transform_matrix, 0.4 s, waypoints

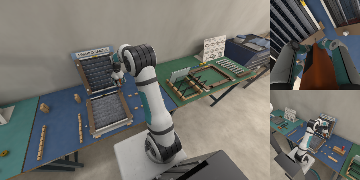R 649 38 188, -1 2 -100, 0 -100 -2, 40, tips 0 -26 145, 29 -15 147, 20 22 144, -8 28 143, -20 2 143. Base. Camera 13 156 846, 59 -26 -76, -40 -92 0
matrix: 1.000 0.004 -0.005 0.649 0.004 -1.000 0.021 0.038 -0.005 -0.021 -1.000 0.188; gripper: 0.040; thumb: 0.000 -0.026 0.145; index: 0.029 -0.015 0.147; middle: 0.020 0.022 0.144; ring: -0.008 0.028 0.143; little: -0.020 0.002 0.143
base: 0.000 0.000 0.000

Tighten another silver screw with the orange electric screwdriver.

matrix: 1.000 -0.003 -0.012 0.648 -0.002 -1.000 0.016 0.037 -0.012 -0.016 -1.000 0.185; gripper: 0.025; thumb: 0.000 -0.002 0.132; index: -0.007 0.002 0.123; middle: 0.000 -0.001 0.127; ring: 0.002 -0.001 0.127; little: 0.009 0.001 0.124
